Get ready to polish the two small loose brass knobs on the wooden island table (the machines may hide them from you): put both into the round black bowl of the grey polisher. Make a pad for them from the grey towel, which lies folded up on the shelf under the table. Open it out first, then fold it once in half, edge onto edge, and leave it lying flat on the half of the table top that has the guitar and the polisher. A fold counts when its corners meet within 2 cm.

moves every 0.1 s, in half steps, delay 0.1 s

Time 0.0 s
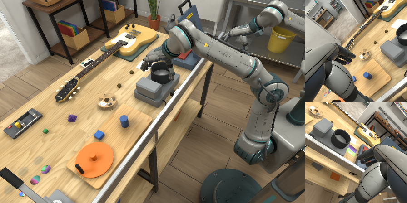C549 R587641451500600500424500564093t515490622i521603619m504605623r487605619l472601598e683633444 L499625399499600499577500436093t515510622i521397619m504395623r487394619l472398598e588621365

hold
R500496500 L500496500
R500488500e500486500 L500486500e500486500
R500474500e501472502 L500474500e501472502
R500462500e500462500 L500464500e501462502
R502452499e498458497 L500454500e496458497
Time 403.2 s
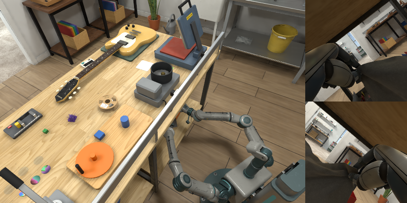C549 R528814506439564546452424543000t519546621i524558622m505543621r492529564l483531556e656809462 L478812477451571551551571451000t518449620i527443622m506449623r492472564l483469557e528799352

R447516557516496515500i496482493m498486490 L441504554504490507500e505520576
R449514554516498515500 L441502551503490508500
R456512547513498512500 L448502544503492508500
R463508539512498511500 L460500537504494507500
R467506535510498510500 L464502532504494504500
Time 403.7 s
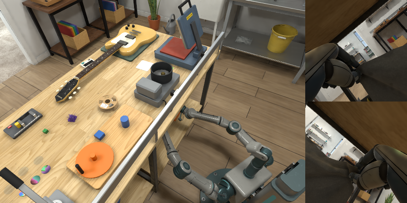C549 R514817521431551552460414531000t518547621i521559622m505541620r492529564l483531556e639823459 L463813490443566549550575457000t518449620i527443622m506449623r492472564l483469557e531803372

R481536520 L479524516503496503500
R499562499m498487491 L498550496
R509564484500502500500 L511562480
R516558474497502497500e548532540 L516560471499500499500
R521556463494504495500 L523560458496500496500
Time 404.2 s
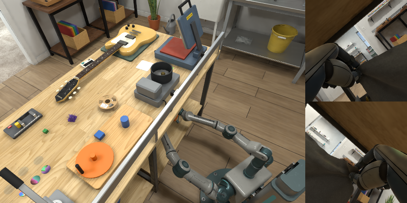C549 R512828522430548553462412528000t518547621i521559622m505541620r492529564l483531556e633834456 L461824491441565548550576459000t518449620i527443622m506449623r492472564l483469557e530808376

R525554455491506492500 L527560451493500493500
R527552451493504490500 L531556447494498492500e481502441
R530554451491504489500 L532558448494498492500e481508444
R530554451490506488500 L531558447491500492500
R530554451490506488500 L531556444491500492500
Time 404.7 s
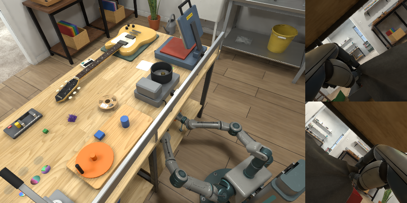C549 R521845507437558552457418538000t518547621i521559622m505541620r492529564l483531556e649836465 L470841475445571544555570455000t518449620i527443622m506449623r492472564l483469557e524809358

R528552452491504489500 L531556447493500490500
R528552450491504489500e522506509 L532558445493500490500
R528552450491506489500t504535476 L532558445494500492500
R527554451490506488500 L531560447493500493500
R527552451491506486500 L531558447491500492500
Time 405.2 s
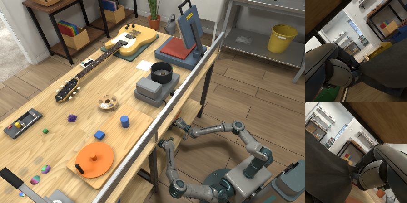C549 R528858495444566550452425546000t518547621i521559622m505541620r492529564l483531556e653837467 L478856462450576541559565452000t518449620i527443622m506449623r492472564l483469557e522812347

R527550454491506489500 L531554450493500490500
R525548455493504490500 L530550451494500492500
R524544460493504490500e504508501 L527548454494500495500e496530461
R521538463494504492500 L524544460496500496500
R520536464496504493500 L523540464496500496500
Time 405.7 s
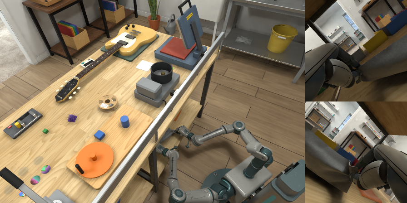C549 R536871483452574547448433553000t518547621i521559622m505541620r492529564l483531556e655837468 L486870449455581537563558449000t518449620i527443622m506449623r492472564l483469557e520818335

R519534465497502494500 L523536464496500496500
R517534467496502496500 L520536464496498496500
R519534468496502496500 L522536465496500496500
R519532468496502496500e500508500 L522536465497500494500
R513522477496502496500e500506500 L513524477
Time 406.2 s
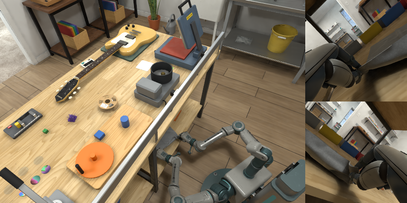C549 R541880474456578546447437556000t518547621i521559622m505541620r492529564l483531556e655838468 L492880439458584534565554447000t518449620i527443622m506449623r492472564l483469557e520825327

Re500502500 L505510491
hold
hold
hold
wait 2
R503502500500492508500 L500500500503504503500
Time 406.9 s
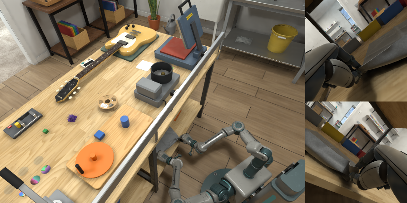C549 R542883472458579545446439558000t518548621i521559622m505541620r492529564l483531556e655839468 L494882436459585533566553447000t518449620i527443622m506449623r492472564l483469557e521828324

R506502500499486516500 L500502497507506507500
R506504500499484518500 L501504496507508510500
R504502498499482518500 L503502494506508508500
R506504500498482520500 L503502494507508507500
R506502500498482520500 L501502496509506508500
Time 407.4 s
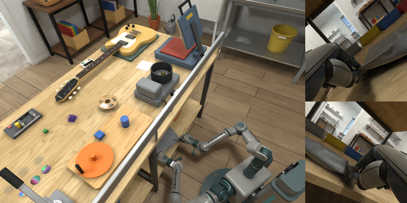C549 R543883471441572537448431551000t518548621i521559622m505541620r492529564l483531556e662844470 L494883436456580541559560446000t518449620i527443622m506449623r492472564l483469557e522834319

R506504500499482521500 L501504496509506508500
R507504501499482521500 L501502496509508508500
R504504501498482520500e532536498 L501502496509508508500
R504502501498484517500 L501502496507506507500
R503504500499490510500 L501504496504504504500
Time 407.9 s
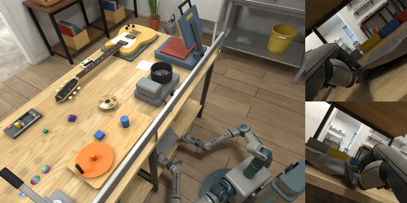C549 R544883470424560525454423544000t518548621i521559622m505541620r492529564l483531556e672851470 L494883435453573549551568447000t518449620i526443622m506449623r492472564l483469557e524841314

L501502499
R500500500
hold
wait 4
R501498499m498488491
R501496499t502527482i500483494m499493494r500500501l500500502
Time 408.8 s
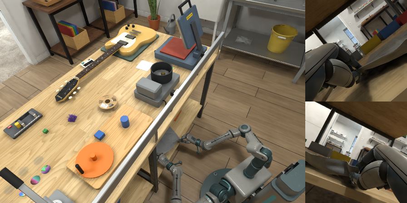C549 R544883470422558523455422543000t518548621i521559622m505541620r492529564l483531556e674854470 L494883434453572551549569448000t518449620i526443622m506449623r492472564l483469557e525843313

R501496499t499506494i501494498m501511502r500500503l500500508
R503498497t497492500i501497499m501516503r500502508l500500509
R511500491t496480502i501507501m501524504r500501506l500501511
R521504484t495482503i501502501m501520505l500501507
R526506481t495479502i501508501m500521502r499501503l500501505
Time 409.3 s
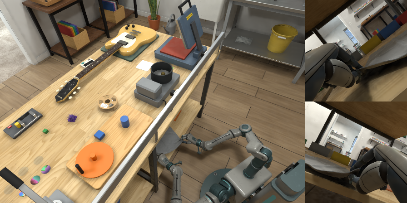C549 R546883469422558523455422543008t517537621i523562623m506558622r492530573l482531567e675853470 L494883434453572551549570448000t518449620i526443622m506449623r492472564l483469557e525843313

R529508478t499493500i500504500m500507500r499501503
R529508478i500504500m500503500r499501503
R530508479t501500500i500503500m500501500r500500502l501501502
R532506478i500503500m500501500r500500502e528512496
R529506481e524512495
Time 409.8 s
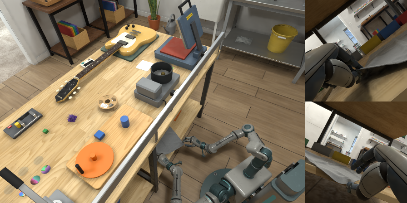C549 R554885463422558523455422543028t515526622i524569623m506570623r491531577l481532570e681854470 L494883434453572551549570448000t518449620i526443622m506449623r492472564l483469557e525843313

R518506490l501500500
hold
hold
hold
hold
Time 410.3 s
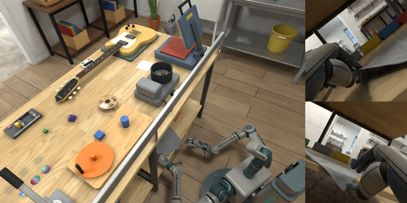C549 R557886461422558523455422543030t515525622i524570623m506570623r491531578l482532571e684855470 L494883434453572551549569448000t518449620i526443622m506449623r492472564l483469557e525843313

hold
L500498500t503473482i493519492m498517490r499499500l500500502
L501498499t500489493i495512496m499508495r499499505l500500505
L501498499t498515501i497497501m500489500r499499506l500499511
Rt500499500i500501500m500501500 L503498494t497511502i496500500m500495500r499498511l500499508
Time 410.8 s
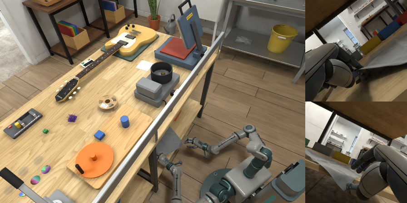C549 R557886461422558523455422543030t515525622i524570623m506570623r491531578l482532571e684855470 L494883434453572551549570448000t518450620i527443622m506449622r492471568l483469560e525843312

R500504497 L514498483t497525503i498491501m501482501
R501508496t500497500i500502500m500502500 L526498469t497515502i498495501m501490501l500499502
R500510497 L527494465t499511500i499491501m500491500r500499502l500499505
R499510499t500496500i500503500m500503500 L522492468499500499500i500495500
R496512499501506501500 L512490478491500492500t501503500i501495500m500496500
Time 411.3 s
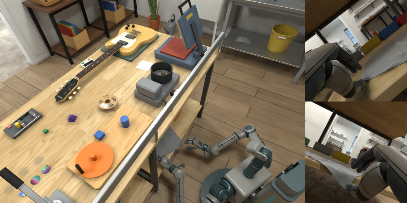C549 R557887460422558523455422543034t515523622i524572623m506572623r491531578l482532571e684856469 L499882428453572551550569448023t514472622i523434623m506433623r491469578l482468569e532853304

R493514502501512501500t500496500i500504500m500504500 L505486489483500484500t501503500i500496499m500496500
R490514505500514500500 L500482497477500478500t500504500i500496500m500496500
R487514505501514499500t500496500i500505500m500505500 L494480503475498477500t500505500i500495500m500495500
R487514505501514499500m500503500 L493482507475498477500
R486512503501514499500t501495500i500504500m500504500 L493484507474500475500t500505500i500496500m500496500
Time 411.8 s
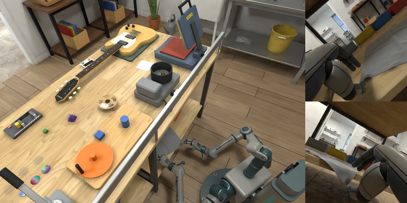C549 R555891461424557531460421547045t514518622i524578623m506578623r491531578l482532571e678859469 L500878425466587536560549437035t515477622i524427623m506427623r491468578l482468570e532850304

R486510503501514499500 L490488510474500475500t500503500
R487508505501514499500t500496500i500504500m500504500 L488494513475498477500t500504500i500496500m500497500
R489504503500512500500 L485500516475498477500
R490502502500512500500t500496500i500504500m500504500 L485506516475498477500t500504500i500496500m500496500
R489500500501512499500t500497500 L484508517475498477500
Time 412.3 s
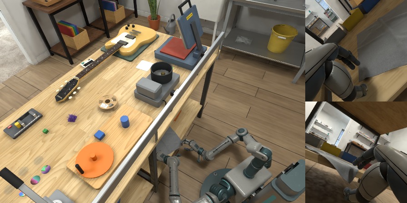C549 R551893463429558541465421551056t515512622i524583623m506583623r491531578l482532571e671863467 L497877428487598513569518430045t515483622i524422623m506422623r491468578l482468570e524838315

R490500502501512499500 L484508517478498477500m500498500
R494500500 L491504513487500485500
L497500506496500496500
L500500500
hold
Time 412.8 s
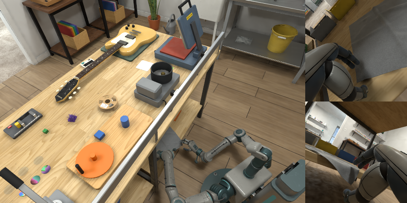C549 R550893463432558546468421553060t515510622i524585623m506585623r491531578l482532571e666864466 L496879431500600500571500429050t515485622i524420623m506420623r491468578l482468570e520828326

hold
hold
R503502500512498508500t500499500i500501500m500501500e505516494
R504502498520496516500t500498500i500502500m500502500
R506504497525494520500
R504504498526494519500t500498500m500502500
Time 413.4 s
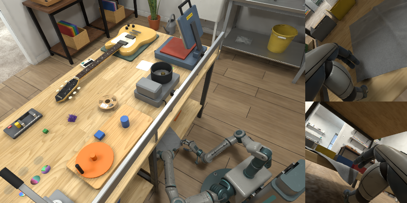C549 R550893463426545550475412541063t515509622i524587623m506587623r491531578l482532571e667867465 L495879431500600500571500429050t515485622i524420623m506420623r491468578l482468570e520828325

R500506500522494515500i500501500
R496502504516496512500
R488500513509498508500
R481500520
R478498523
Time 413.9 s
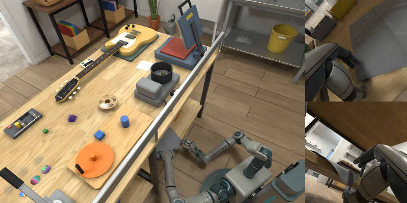C549 R549893465421531553483406529065t515507622i524588623m506588623r491531578l482532571e665869463 L496879431500600500571500429050t515485622i524420623m506420623r491468578l482468570e520828325

R481498520
R488498513
hold
hold
hold
R497498503
